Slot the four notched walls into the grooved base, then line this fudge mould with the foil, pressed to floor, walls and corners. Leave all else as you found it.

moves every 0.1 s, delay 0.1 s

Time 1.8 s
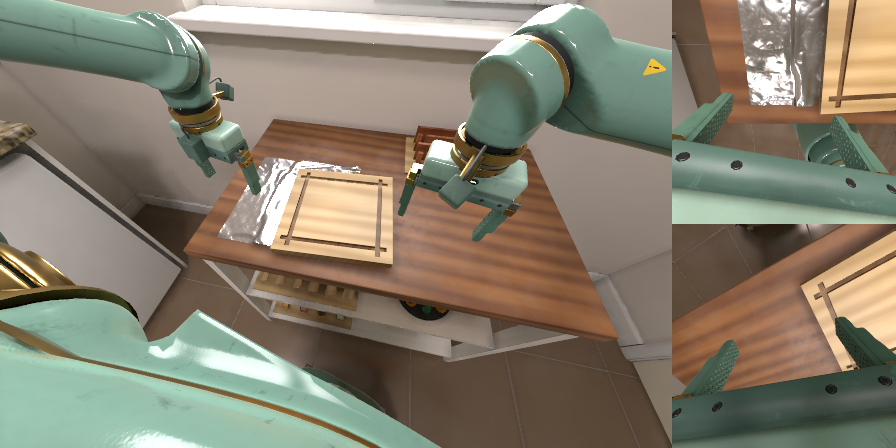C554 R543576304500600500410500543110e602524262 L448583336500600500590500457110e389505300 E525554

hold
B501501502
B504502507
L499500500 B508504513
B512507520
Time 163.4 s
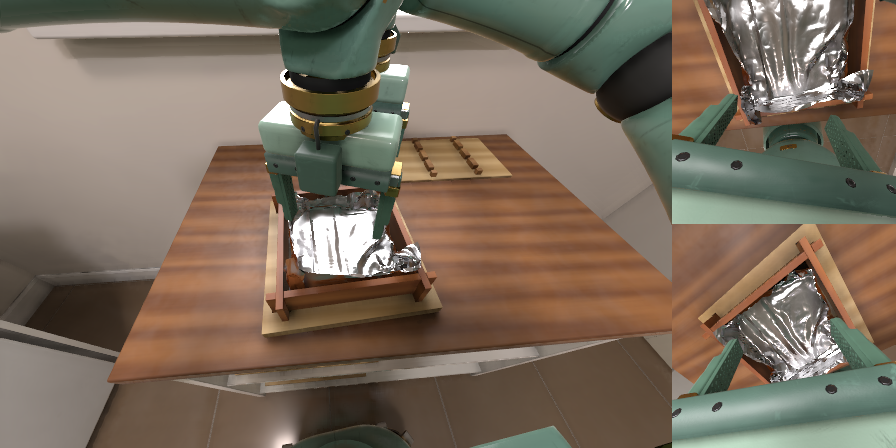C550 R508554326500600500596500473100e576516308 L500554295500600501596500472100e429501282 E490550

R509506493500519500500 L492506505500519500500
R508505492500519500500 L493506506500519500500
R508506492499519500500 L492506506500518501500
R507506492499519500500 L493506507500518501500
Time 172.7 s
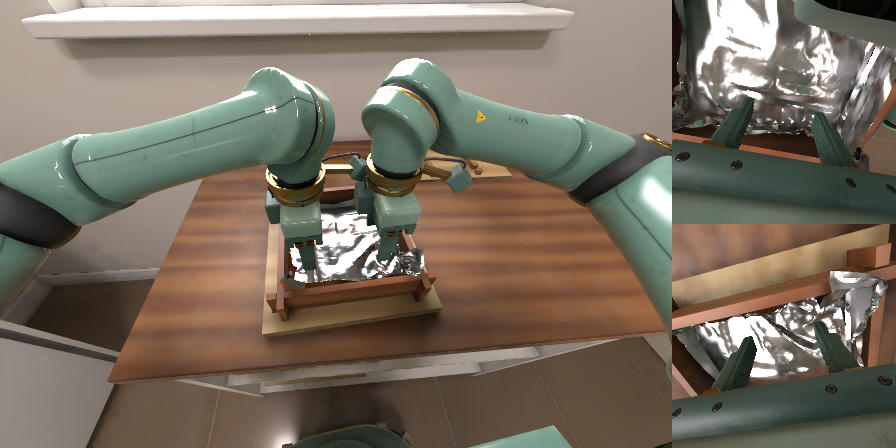C550 R519581308500600500513500401066e589544307 L489581304500600500513500401065e420541289 E490550

R504514500 L496515500
R505512500 L495512499
R505507500 L495507498
R505502501 L494502498
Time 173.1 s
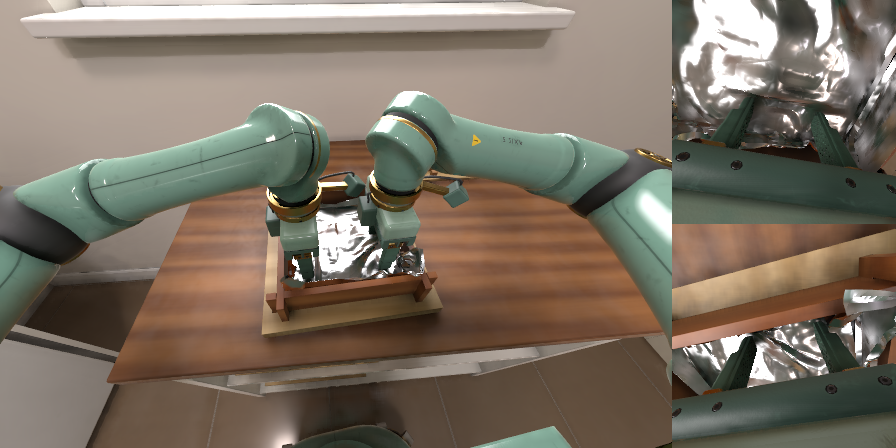C550 R521588308500600500513500401066e591548305 L487588304501600500513500401065e418547288 E490550

R506500501 L493502498
R507499501 L493502498
R507497501 L494500499
R507495501 L494497500
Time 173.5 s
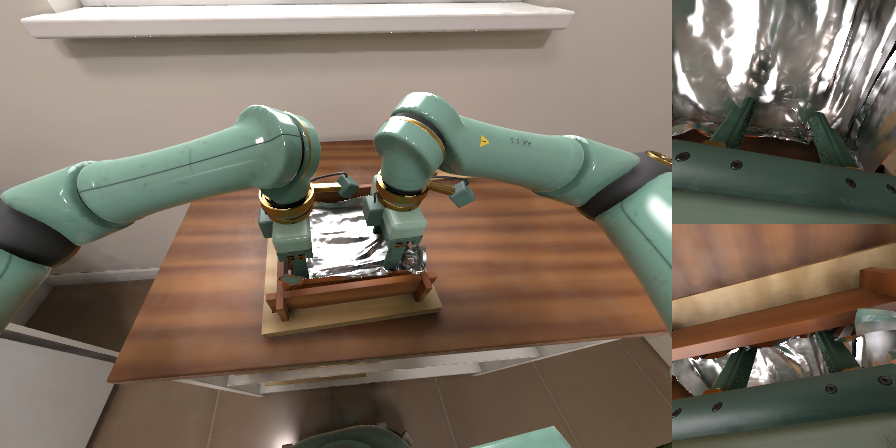C550 R523588309499600500513500401066e594548304 L485588303501600500513500401065e416547287 E490550

R506493501 L494494500
R506491500 L495491499
R504491500 L497491499
R501492499 L500491499
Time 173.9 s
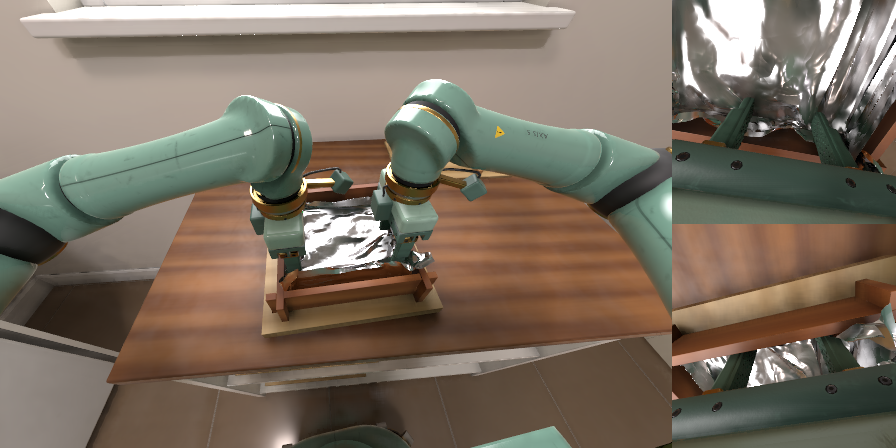C550 R526586309500600500513500401066e596546303 L483586303500600501513500401065e414545287 E490550

R493492498 L506492500
R487491497 L512492501
R489485498 L511485501e513489505
R494475499500500500540 L507474501500500500540e508481503
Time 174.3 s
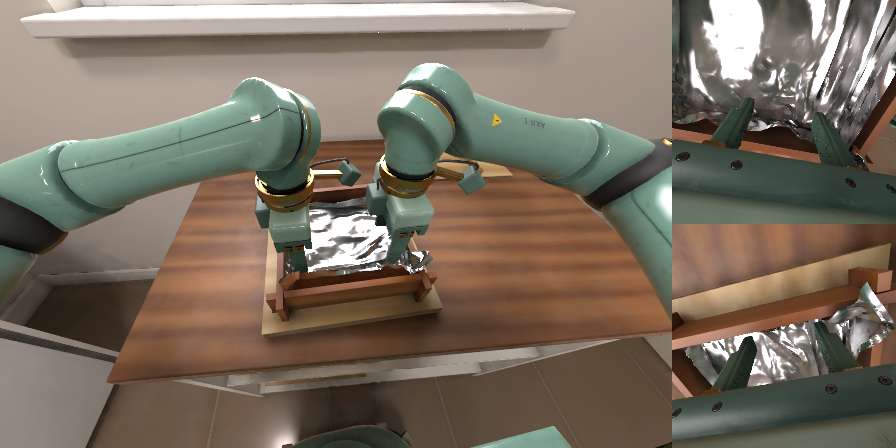C550 R523581308500600500513500401066e594544305 L486582304500600500513500401065e416542288 E490550

R498463500500500500540 L502462501500500500540e504470501
R499454502500500500540 L499455501500500500540e503464499
R500451506 L497452504500500500515
R501451509 L496452506
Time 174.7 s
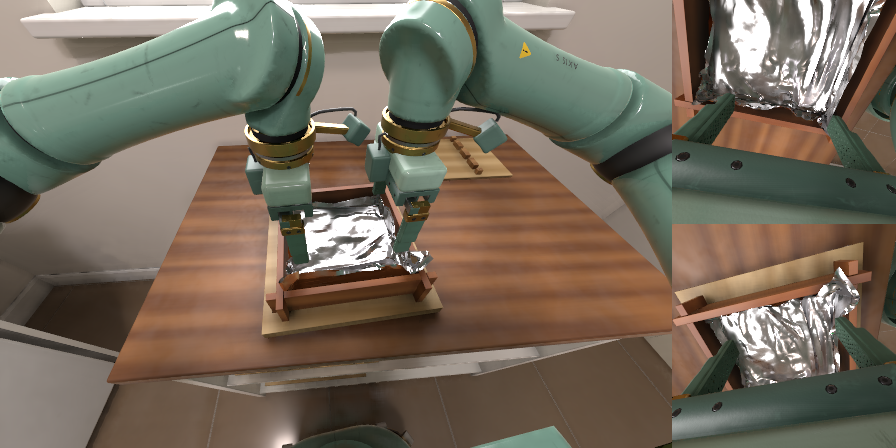C550 R522565310500600500513500401110e591535306 L487565305500600500513500401105e419530289 E490550

R501458508 L496459507
R501468506 L497468506
R501483503 L499483503
L500494501
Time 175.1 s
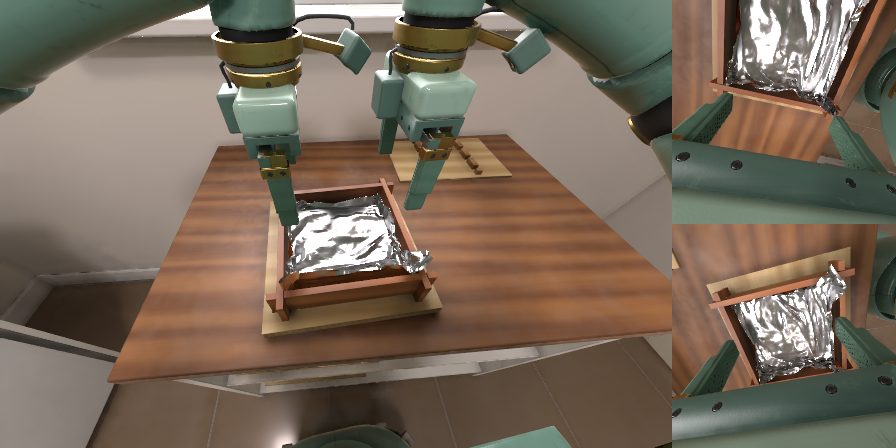C550 R522548313500600500513500401110e589521305 L485549308500600500513500401110e419516286 E490550

R500500500
hold
R499500500500499500460 L501500498500499500465
R497503504500492500460 L504503495500492500500
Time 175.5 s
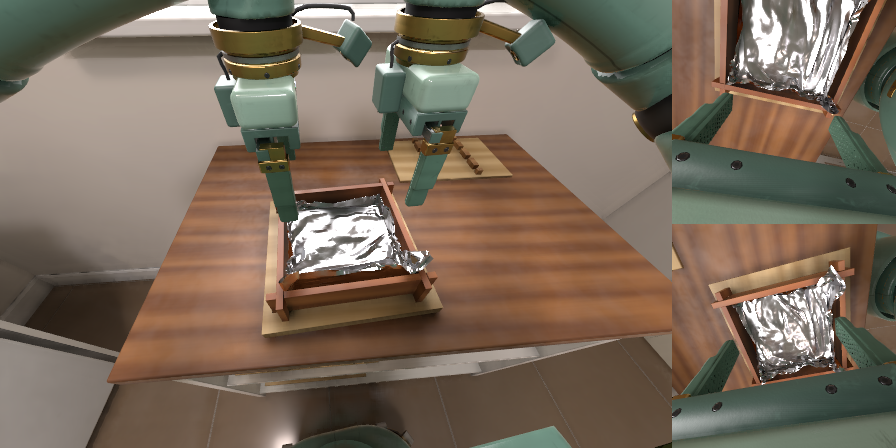C550 R522548313500600500513500401110e589520305 L485549308500600500513500401110e420515286 E490550

R495507508501484500460 L506507492500485500500e501499500
R494509509501481500485 L507509491500481500500e501499500
R494509508500481500500 L507509490500481500500e502498500
R493510508500481500500 L507507490500481500500
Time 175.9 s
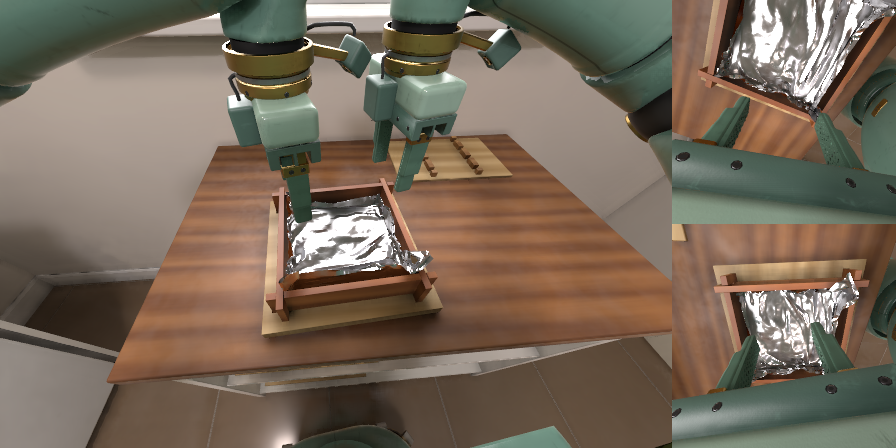C550 R520551316500600500535500406059e588520305 L488552305500600500535500406075e420514286 E490550

R493510508500481500500 L508507490500481500500
R493509507501481500500 L508507491500481500500
R493508507501481500500 L508507492500481500500
R492508506500481500500 L508507492500481499500
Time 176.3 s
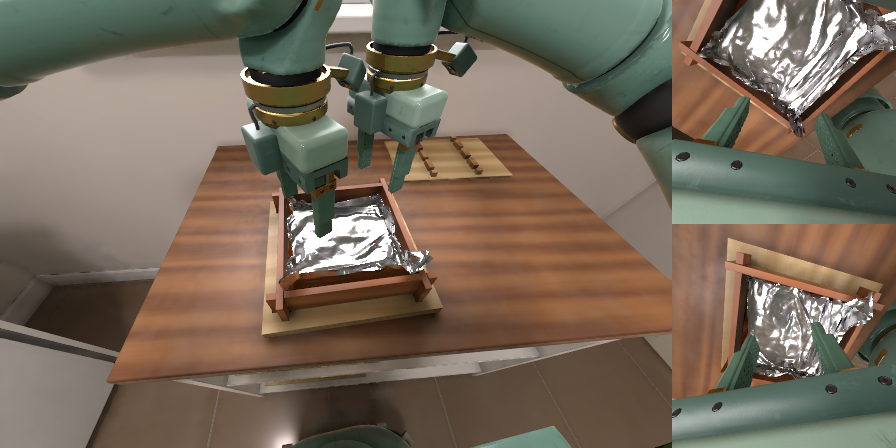C550 R517556320500600500561500420059e585521306 L491556301499600500560500420075e422511285 E490550

R492507505500481500500 L509507493500481499500
R492506505500481501500 L509507494500481500500e506496500
R492506504501481501500 L509506494500481500500e508495500
R491507503501482500500 L509507495500482500500e506496500
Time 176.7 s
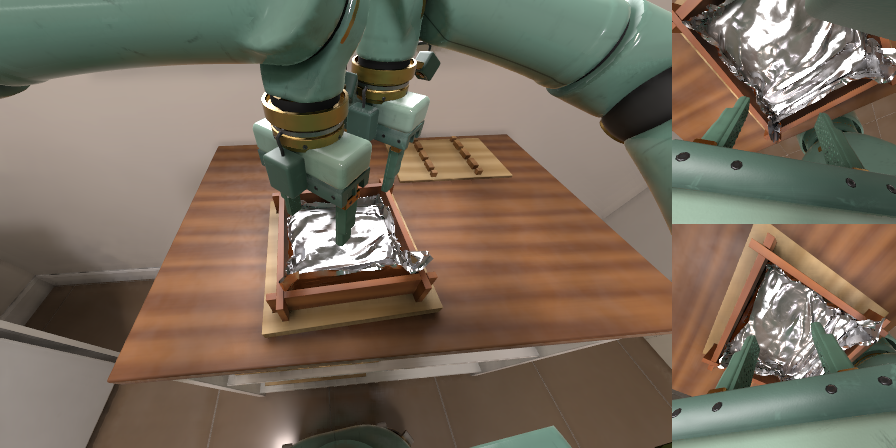C550 R514559322500600500579500438059e583521307 L495559299500600500579500438075e424509285 E490550

R490508503500482500500 L509508496500482500500e507496500
R491509503500481500500 L509509497500481500500e508496500
R492509501500481500500 L510509498501481500500e509498501
R492510500500481500500 L510511500501481500500e510498501
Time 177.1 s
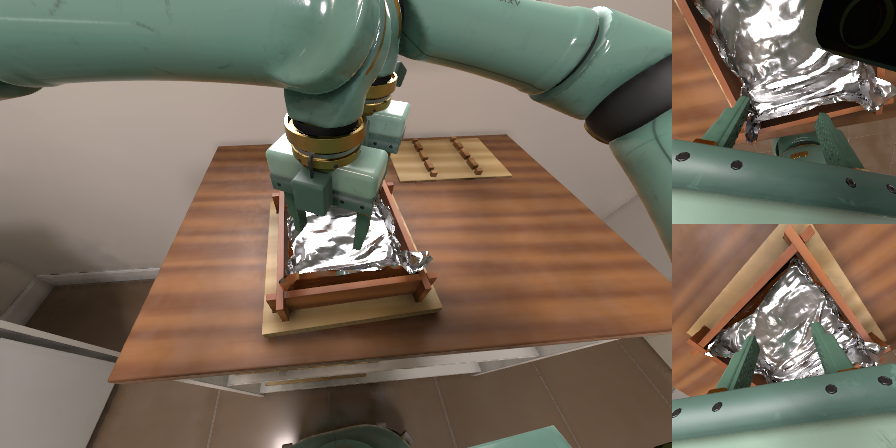C550 R509563324500600500594500466059e579522309 L499563297499600500594501466075e427507285 E490550

R491511501500481500500 L510512501500481499500
R491510500501481500500 L510511501500481499500
R492511499501481500500 L509510500500481500500
R493512500500482501500 L508511500500483500500
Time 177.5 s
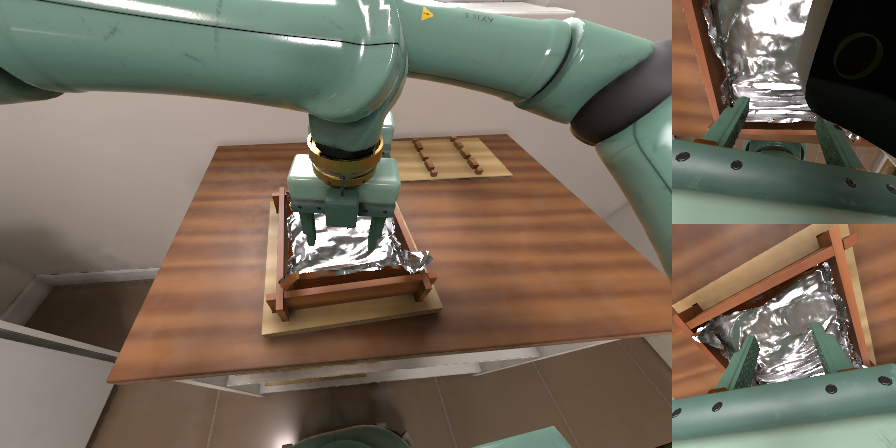C550 R506568324501600500600499495059e576523309 L503568297500600500600500495075e432506285 E490550

R494515501500485501500 L507514501501485500500
R496524501500491500500 L505522500501491499500
R498532500 L503529499500497499500
R499531500 L501527499
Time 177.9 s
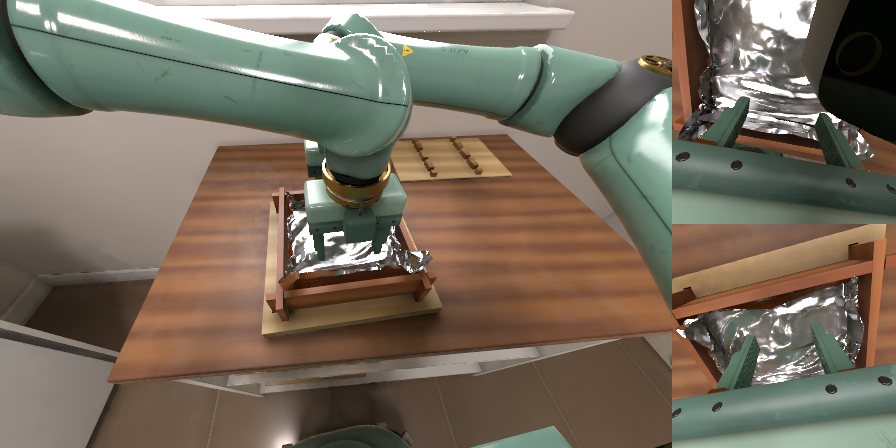C550 R504575325500600500599500513059e574527310 L506575298500600501599500513075e436507286 E490550

R500525501 L500520498
R500519502 L500512497
R500514504 L500506496
R499508506 L501503494
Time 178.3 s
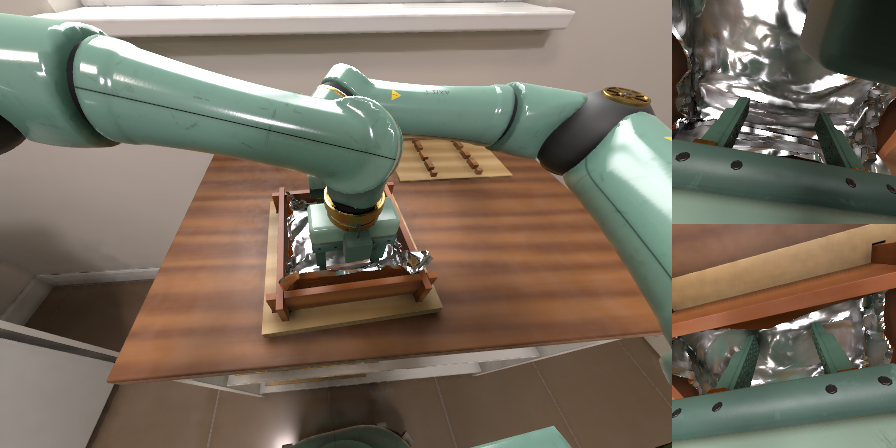C550 R503587326500600500599500513059e574534311 L506584297500600500599500513075e436512288 E490550

R499502507 L501502492
R499501507 L501502492
R499501507 L501502492
R499501506 L501502491
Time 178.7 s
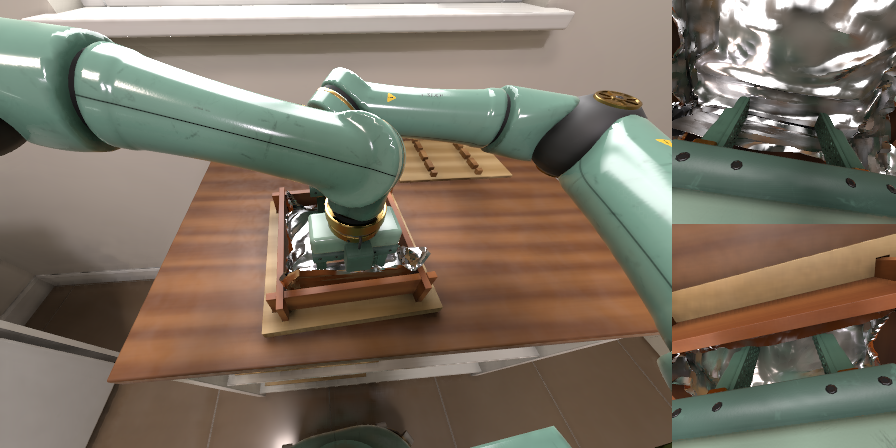C550 R503588329500600500599500513059e573534311 L507586294500600500599500513075e437512288 E490550

L501502490e501503501
R499500502 L501502490
R499500503 L501502491
R499496504 L501500496
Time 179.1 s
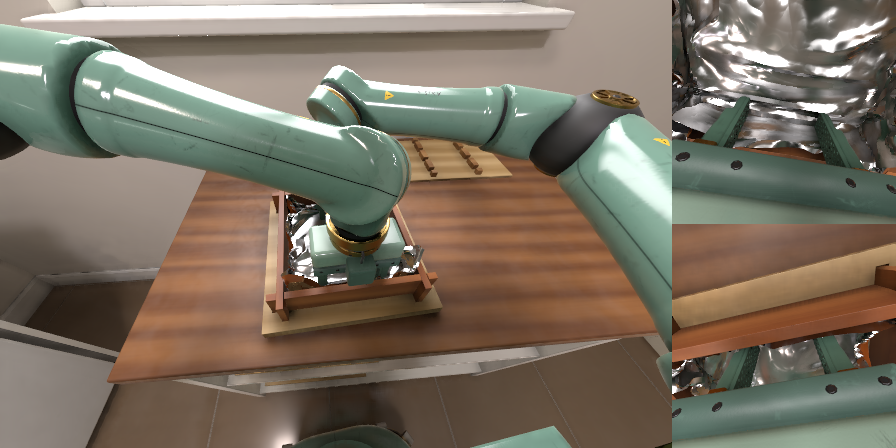C550 R503588330500600500599500513059e572534311 L507587290500600500599500513075e437513288 E490550

R500492504 L500498501
R500490504 L499496504
R499491504 L499495505
R499492502 L499495506
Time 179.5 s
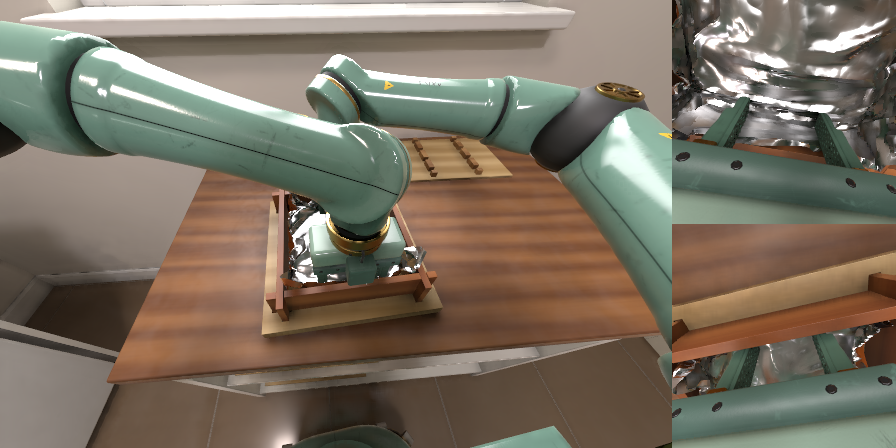C550 R502586332500600500599500513059e572533311 L507586290500600500599500513075e437512288 E490550

R500493499 L499495507
R501493492 L499492506
R502492486 L500489505
R502485487 L500483503
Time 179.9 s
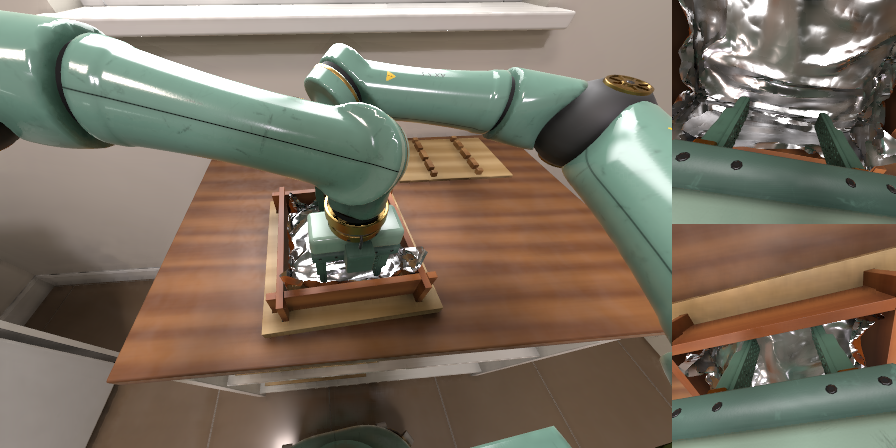C550 R503583330500600500599500513059e572531311 L507583293500600500599500513075e436512288 E490550

R501476492500500500540 L500475502500500500535
R500464497500500500540 L501465500
R500454499500500500539 L501457499
R498450500 L501452497
